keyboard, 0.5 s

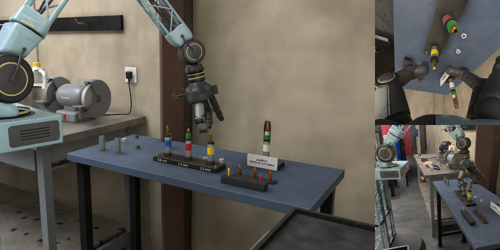R 73 304 1377, 22 98 -1, 25 -4 97, 34, tips 0 -30 157, 30 124 157, 0 27 160, -30 123 159. Camera 449, 0 20 98, 100 0 0

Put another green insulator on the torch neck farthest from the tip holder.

> a71 r15 w40 q1 j2 x3 thumb 0 0 1 index 0 1 0 middle 0 0 2 ring 0 1 0
